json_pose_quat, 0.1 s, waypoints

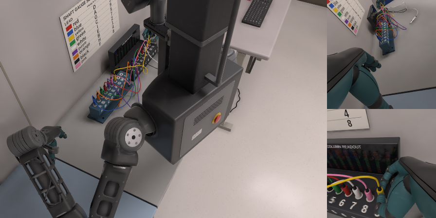R 647 -411 81, -26 59 -76, 93 36 -4, 1, tips 18 35 107, 21 57 109, 6 45 63, -10 43 56. L 254 397 228, -1 0 -100, -64 77 0, 96, tips 15 12 123, 21 -106 124, 4 -106 125, -13 -107 122. Base. Camera -414 559 1148, 45 -47 -76, -70 -71 3
{"right": {"position": [0.647, -0.411, 0.081], "rotation": [0.295, -0.537, -0.770, -0.179], "gripper": 0.001, "thumb": [0.018, 0.035, 0.107], "index": [0.021, 0.057, 0.109], "middle": [0.006, 0.045, 0.063], "ring": [-0.010, 0.043, 0.056]}, "left": {"position": [0.254, 0.397, 0.228], "rotation": [0.002, 0.341, -0.940, -0.002], "gripper": 0.096, "thumb": [0.015, 0.012, 0.123], "index": [0.021, -0.106, 0.124], "middle": [0.004, -0.106, 0.125], "ring": [-0.013, -0.107, 0.122]}, "base": [0.000, 0.000, 0.000]}

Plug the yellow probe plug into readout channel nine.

{"right": {"position": [0.645, -0.414, 0.084], "rotation": [0.300, -0.550, -0.767, -0.140], "thumb": [0.020, 0.042, 0.102], "index": [0.020, 0.049, 0.104], "middle": [0.006, 0.045, 0.062], "ring": [-0.010, 0.044, 0.055]}, "left": {"position": [0.255, 0.397, 0.228]}, "base": [0.000, 0.000, 0.001]}
